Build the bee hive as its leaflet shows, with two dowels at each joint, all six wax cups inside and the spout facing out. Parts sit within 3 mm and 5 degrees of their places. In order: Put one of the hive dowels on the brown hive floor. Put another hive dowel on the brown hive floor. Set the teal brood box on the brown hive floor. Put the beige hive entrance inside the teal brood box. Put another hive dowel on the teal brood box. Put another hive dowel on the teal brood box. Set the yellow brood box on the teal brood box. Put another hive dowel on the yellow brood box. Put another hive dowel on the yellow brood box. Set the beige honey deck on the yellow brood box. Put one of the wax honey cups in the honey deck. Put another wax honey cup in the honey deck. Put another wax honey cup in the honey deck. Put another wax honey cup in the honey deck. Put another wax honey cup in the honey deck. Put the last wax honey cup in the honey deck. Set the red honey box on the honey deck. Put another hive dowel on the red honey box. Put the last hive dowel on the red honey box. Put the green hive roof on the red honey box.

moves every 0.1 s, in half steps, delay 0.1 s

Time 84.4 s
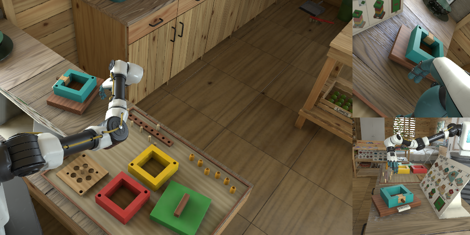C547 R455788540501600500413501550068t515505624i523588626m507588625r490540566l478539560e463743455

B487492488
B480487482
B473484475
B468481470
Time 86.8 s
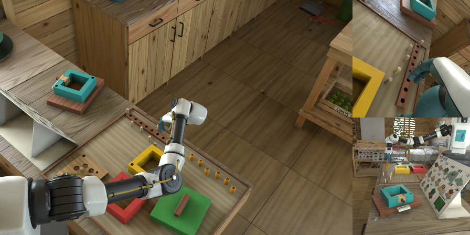C547 R519789496501600499432501573060t515509625i523584626m507584625r490540566l478539560e511743406

R457496524503538499500t500510500i500488500m500488500
R458498524503538499500t500510500i500495500m500495500
R461500523500540500500i500494500m500495500
R461502523500540500500t500503500i500496500m500497500
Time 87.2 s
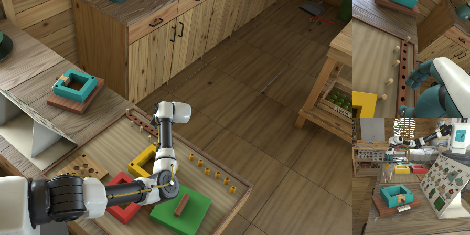C547 R510790501501600499454501589035t515522625i523572626m507572625r490540566l478539560e509748403

R461506523502540501500i500498500m500499500
R463518524502540501500t500507498i500495499m500496499r500500499l500501499
R467528519500536500500t500503499i500498499m500499499r499500500
R473538512501528498500t500507498i500496499m500497499r500500498l501500498
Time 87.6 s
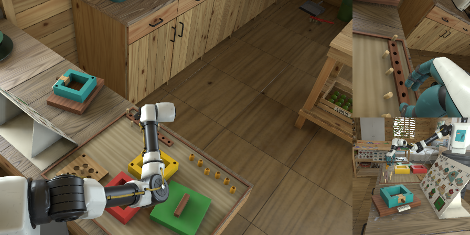C547 R503793506500600499482501598026t515527624i523567625m507568625r490540566l478539559e502757405

R481540507501518498500t500497501i500502501m500501501r500500501l501500501
R491526503500510500500
Rr500500501l500500501
R499498497
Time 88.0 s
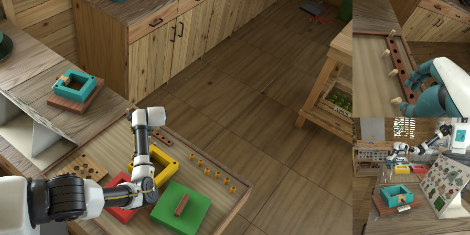C547 R500800508500600499494501600027t515526624i523568626m507568625r490540566l479539560e494763406

hold
hold
R499514497
R501532496
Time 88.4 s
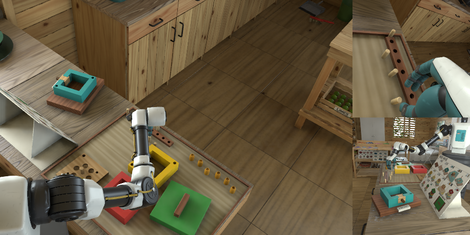C547 R500800508500600499494501600028t515525624i523568626m507568625r490540566l479539560e494763406

R500542494
R500536494503500499500
R499528497
R498518499
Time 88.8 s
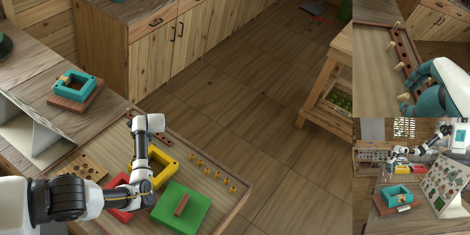C547 R500809507500600500494500600028t515525624i523568626m507568625r490540566l479539560e492766405

R498508499
hold
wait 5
R501496498
hold
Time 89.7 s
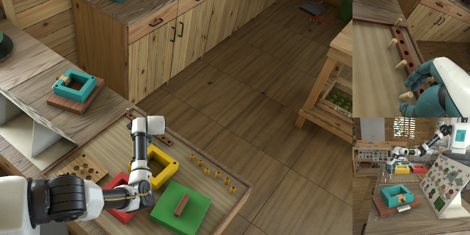C547 R500811508500600500494500600028t515525624i523568626m507568625r490540566l479539560e491767405

hold
hold
Rt500506500i500493500m500495500
hold
Ri500493499m500495500
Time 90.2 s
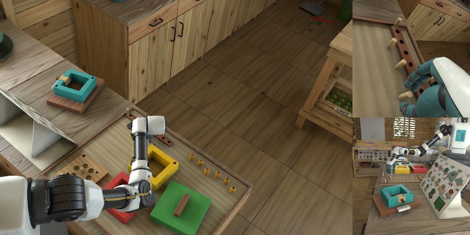C547 R500811508500600500494500600023t515528625i523565626m507566625r490540566l479539560e491766405

Rt500504500i500493499m500495500
Rt500504500i500494500m500495500
Rt500504500m500495500
Rt500505500i500495500m500495500
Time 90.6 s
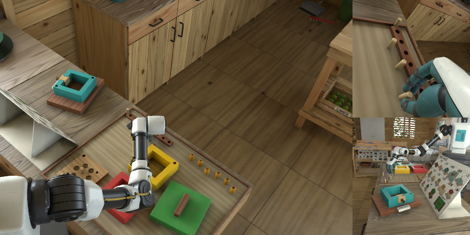C547 R500811508500600500494500600010t515533624i523557626m507560625r490540566l479539560e491766405

Rt500505500i500494500m500495500
R497492497t499500500i500499500m500494500
R499488497t500503499i500497499m500499499
R499478497t501508498i499495498m499498498r500500499l500500499
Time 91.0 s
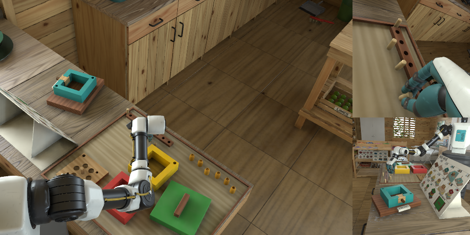C547 R500810508501600500494500600006t515534625i524554626m507555626r490540566l479539560e491766405

R499466497t501512496i499494498m499498498r500500497l500500497
R497454497t501511497m500496498l501500497
R495444496r500500497
R498430499i498495498m500495498r500500497l501501498
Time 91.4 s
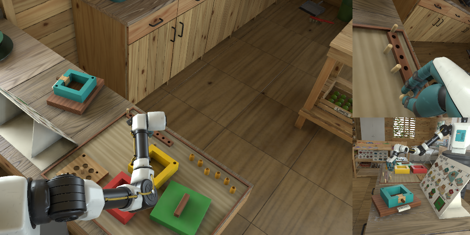C547 R500803507501600500494500600002t515537624i524553626m506556625r490540563l479539557e493765404

R503416505l501500498
R506420513r500500497l500500498
R510438522r500500497l500500498
R508460521497502501500
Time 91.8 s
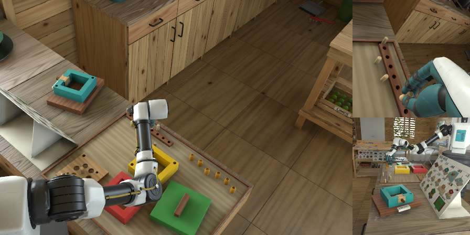C547 R501788509501600500494500600002t515537624i524553626m506556625r490540560l479540554e497760407

Rr500501498l500501498
R497492501500500500500
hold
Rr500501499l500501499
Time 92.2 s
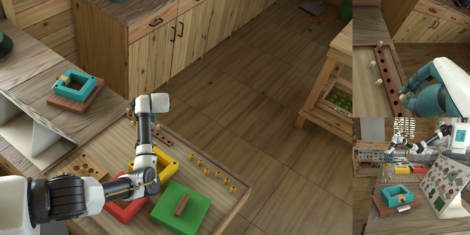C547 R502785512500600499494501600002t515537624i524553626m506556625r490541558l479541552e495758412

B500500501
B504503510
Rr499501499 B512507527
B519512544
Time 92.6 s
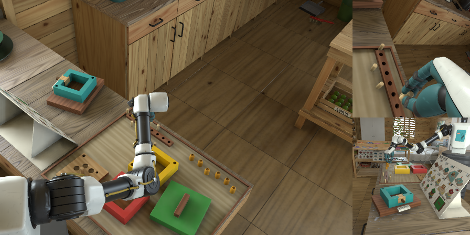C547 R498785514500600500492500600002t515537624i524553626m506556625r490541557l478541552e494758413

B523515555
B525516559
B524515556
B519512545
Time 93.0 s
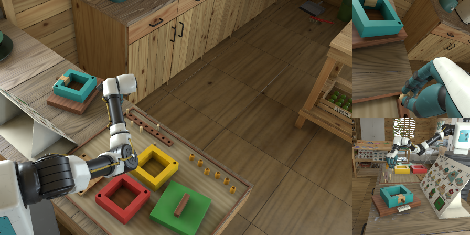C547 R460785537500600499476501597002t515537624i524553626m506556625r490542557l478541551e475758434

B511508529
B505503514
B507498515
B515496529
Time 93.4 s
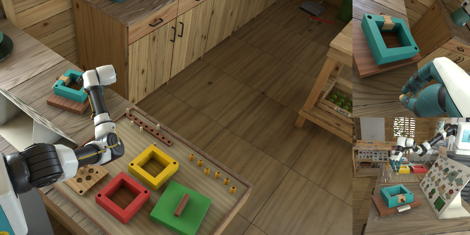C547 R442785544501600499468501595002t515537624i524553626m506556625r490542557l478541551e463757445

B524495546
Ri499494498m500494498r500501499 B529494556
B532494561
B530495558
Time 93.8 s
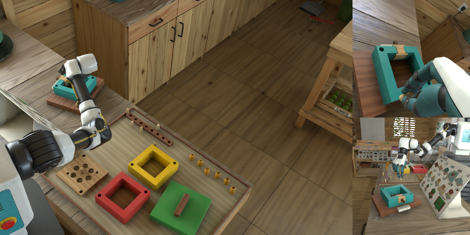C547 R412785561500600499455501589002t515537624i524553626m506555626r490543556l478542551e448758463

R504492490501500499500i498496498m500495497 B525496548
B516497531
B506499514
Rm499495498
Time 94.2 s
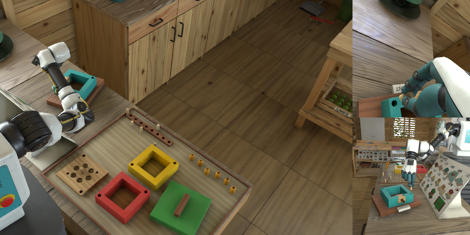C547 R384785571501600499444501583002t515537625i524553625m507556625r490543556l478542551e431758481

hold
hold
hold
R493500504
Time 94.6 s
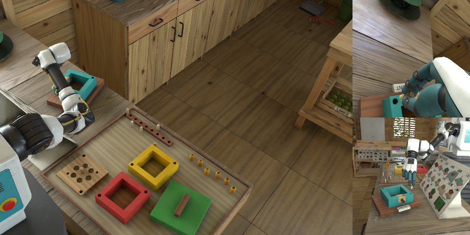C547 R385785570501600500444501583002t515537624i524553625m506555625r490543556l478542551e430758481

hold
hold
hold
R509510492
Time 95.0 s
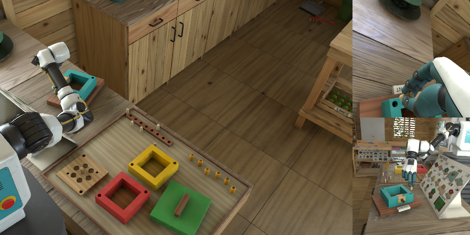C547 R384785571501600499444501583002t515537624i524553626m506555625r490543556l478542551e429758481

R515526492
R513530494
R506522495
hold
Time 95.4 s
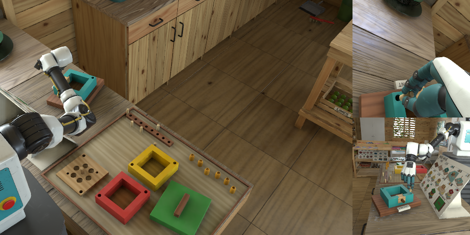C547 R387790570501600500444501583002t515537624i524553626m506555625r490543556l478542551e432759479

R499500496
hold
hold
R499500498
R496502501
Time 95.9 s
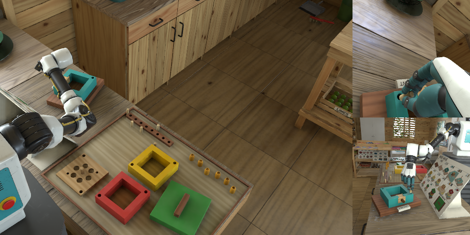C547 R387791570501600500444501583002t515537624i524553626m506555625r490543556l478542551e432759479

hold
hold
R499496496
hold
hold
